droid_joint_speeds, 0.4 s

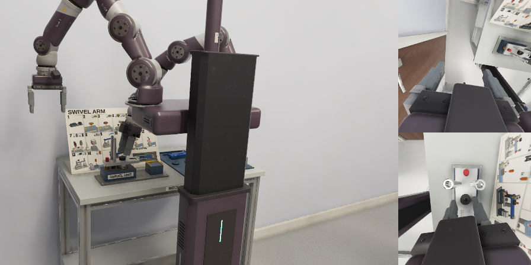R joints -50 27 74 48 34 24 -81, 299 173 116, -5 28 -96, 98 20 0, 38. L joints 54 27 -2 121 0 34 -53, 268 474 313, 0 1 -100, 0 -100 -1, 94. Torso joints 852. Base. Camera -1060 651 551, 83 -52 -23, -51 -85 7

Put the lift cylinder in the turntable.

[-0.20, 0.02, -0.36, 0.19, -1.28, 0.42, 0.43, 0.60, 0.00, -0.01, 0.00, 0.01, 0.00, 0.00, 0.01, 0.00, 0.000, 0.000, 0.000, 0.000]
